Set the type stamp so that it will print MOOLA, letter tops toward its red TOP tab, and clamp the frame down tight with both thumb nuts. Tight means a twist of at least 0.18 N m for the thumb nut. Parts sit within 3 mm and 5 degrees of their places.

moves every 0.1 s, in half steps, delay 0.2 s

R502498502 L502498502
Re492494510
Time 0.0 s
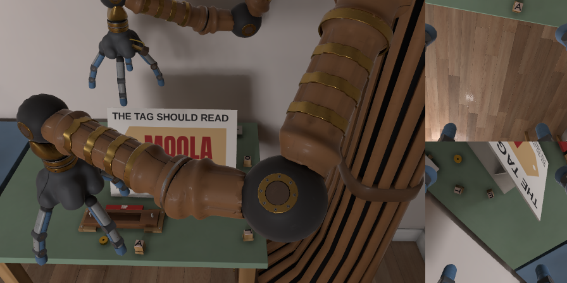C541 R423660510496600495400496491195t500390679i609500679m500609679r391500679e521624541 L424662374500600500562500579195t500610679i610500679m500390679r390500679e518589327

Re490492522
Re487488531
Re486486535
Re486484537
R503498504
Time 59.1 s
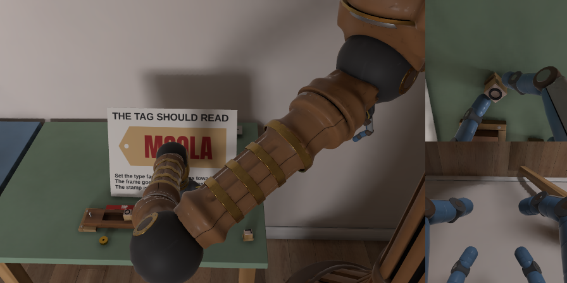C541 R609716512489599512430484570090t500445679i554500679m500555679r446500679e720649522 L471732424506600504569498428035t500528679i635500666m500473678r364500666e477618327

L502478500r495500496
L502456498498496500500i502500498r495500495
L502440498498476500500r495500495
L504434499496454501500r496500496e505490485
L504434499496440501500i503500497r495500496e508498488
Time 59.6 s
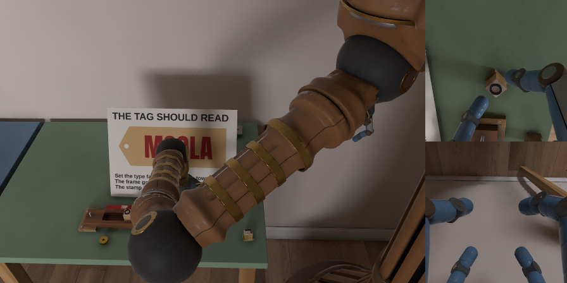C541 R609716512489599512430484570090t500445679i554500679m500555679r446500679e720649522 L471725424506600503572498430040t500530679i644500660m500470679r358500661e477615325

L502440502496434501500
L502450502494430501500r495500496
L502458500494428501500i504500496
L502474502496430501500
L502492502496430503500r499500499e519540503
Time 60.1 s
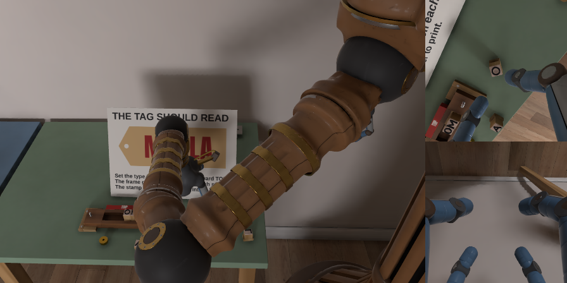C541 R609716512489599512430484570090t500445679i554500679m500555679r446500679e720649522 L472709424503600502599497484040t500530679i643500660m500470679r354500658e482619321

L504516501496430503500e523550506
L504536501496432503500e530560509
L504546499498440502500e532558511
L502546500498450502500e518534509
L502542500498466502500e497506509
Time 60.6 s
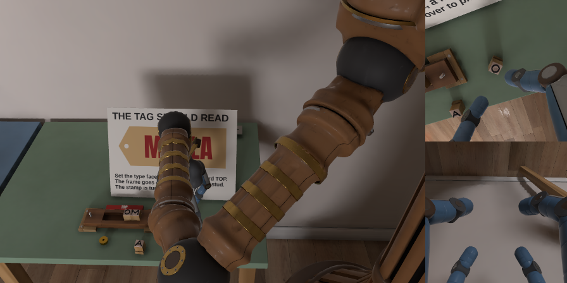C541 R609716512489599512430484570090t500445679i554500679m500555679r446500679e720649522 L472714425501600500584499554040t500530679i643500660m500470679r356500659e490633322

L502534500498482502500e495502507
L502518498500492502500e500504502
hold
L504498499
hold
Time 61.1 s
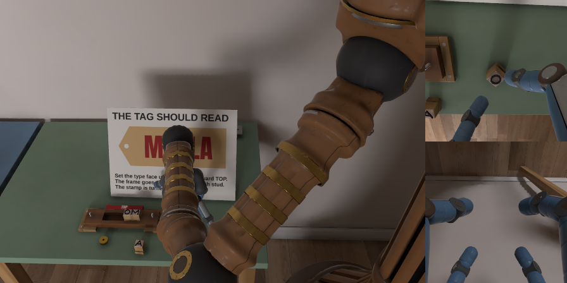C541 R609716512489599512430484570090t500445679i554500679m500555679r446500679e720649522 L472722425500600500573500569040t500530679i643500660m500470679r356500659e490635323

L502502500
L500516500500502500500
L500532500
L502536500
L502534498
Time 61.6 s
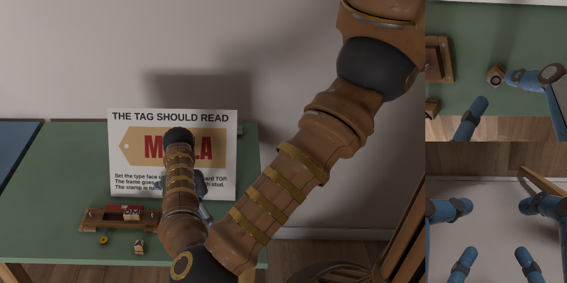C541 R609716512489599512430484570090t500445679i554500679m500555679r446500679e720649522 L472725425500600500573500568040t500530679i643500660m500470679r356500659e490636324

L502524498
L502512500
L502504500
hold
hold
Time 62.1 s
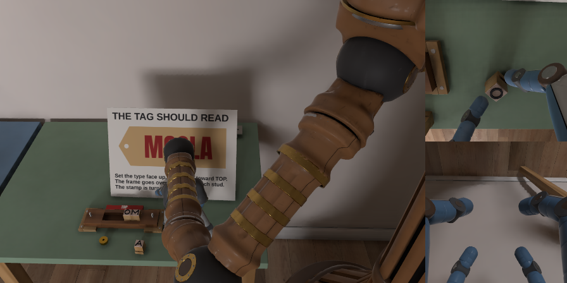C541 R609716512489599512430484570090t500445679i554500679m500555679r446500679e720649522 L471732425500600500573500568040t500530679i643500660m500470679r356500659e492639325

Lt500497500i503500497m500503500
Lt500495500m500505500
Lt500495500
Lt500495500i503500497m500505500
Lt500495500m500505500
Lt500495500m500505500
Lt500495500m500505500
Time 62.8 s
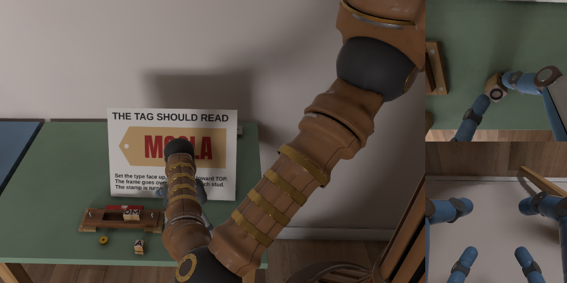C541 R609716512489599512430484570090t500445679i554500679m500555679r446500679e720649522 L471732425500600500573500568029t500524679i642500661m500476679r356500659e492639325

Lt500495500m500505500
L502494500t500499499m500502499
L500478500t500497498i501500499m500506497r501500501
L496458499503498504500i499500501m500506496r504500503e488476492
L474446501509486517500t500494498i498500502m500507497r505500504e482452477
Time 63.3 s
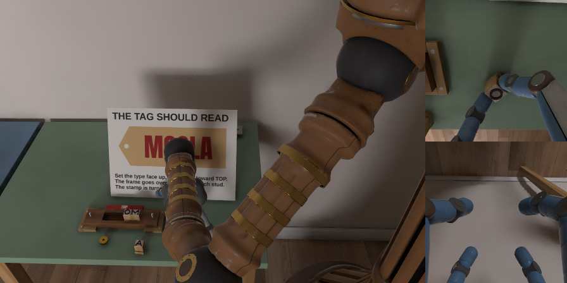C541 R609716512489599512430484570090t500445679i554500679m500555679r446500679e720649522 L472731425500600500573500568021t500520679i642500661m500479680r356500659e491638325

L450444503515474530500i498500502r505500504e501466469
L428450507520466533500t500495498i498500502r506500505e524500475
L410460510520460533500r506500505e530526489
L400470512516456522500r504500503e516534511
L395478515513456506500i499500500r500500499e497530531
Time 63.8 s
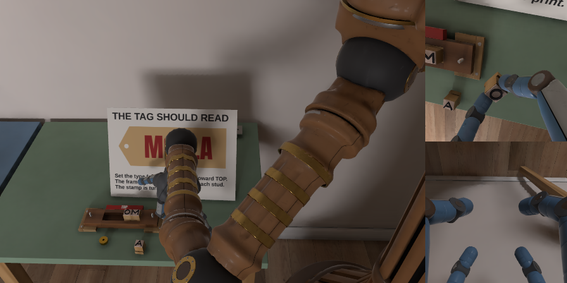C541 R610716512489599512430484570090t500445679i554500679m500555679r446500679e720649522 L454716427474596510552505585020t500519679i638500665m500479679r363500666e494634319

L389488514514458487500e484528546
L390496511515460471500i498500501e477530555
L408504508516468463500i494500504e472520558
L428512507518476462500e467506553
L452518504514484473500
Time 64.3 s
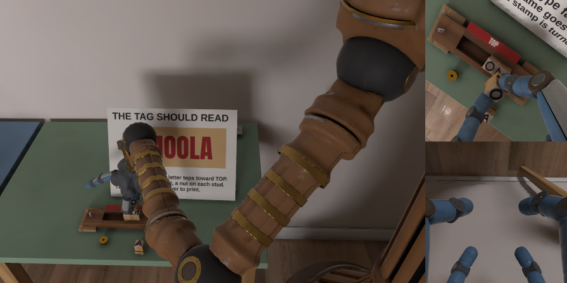C541 R609716512489599512430484570090t500445679i554500679m500555679r446500679e720649522 L427714430484598513518490598020t500519679i636500665m500480679r369500669e489641332

L476522502509490484500
L492514501505496493500
hold
hold
hold
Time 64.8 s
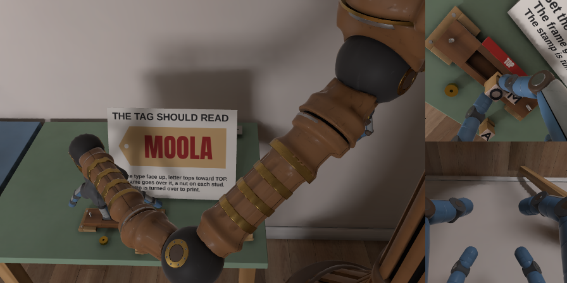C541 R609716512489599512430484570090t500445679i554500679m500555679r446500679e720649522 L418718431502598521504479598020t500519679i631500669m500480679r369500670e485642338

L502512500496496503500
L502524502494494503500
L505524503494496503500
L504520501494500501500
L502516502494500501500
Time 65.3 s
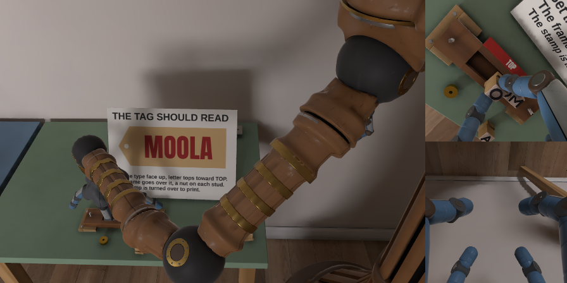C541 R609716512489599512430484570090t500445679i554500679m500555679r446500679e720649522 L418722431500598518502482598020t500519679i631500669m500480679r369500670e485644340

L502512502494500501500e490494512
L504506497
L503500495494500501500
L504498499488500500500
L503500506484500501500
